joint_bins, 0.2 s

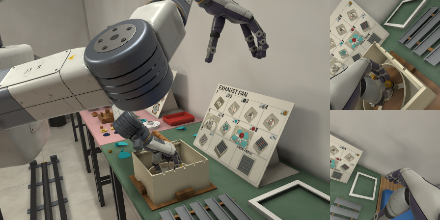R joints 100 29 -66 86 -114 99 -129, 623 -123 1260, 0 0 -100, 100 0 0, 96, tips 15 -12 123, 21 106 124, 4 106 125, -13 107 122, -28 104 102. L joints 60 34 -91 119 20 -89 87, 471 83 863, 3 7 -100, -100 -1 -3, 22, tips 15 -29 124, 23 -66 126, 6 -66 125, -10 -39 64, -21 -39 59. Torso joints 730. Base. Camera 353 -762 1346, 14 95 -29, 98 -17 -8

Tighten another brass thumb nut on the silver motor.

128 128 128 128 128 128 128 255 128 128 128 128 128 128 128 128 128 128 128 128 128 128 128 121 107 137 113 129 83 160 59 128 128 128 128 128 128 128 128 128 128 127 128 128 128 128 128 128 128 128
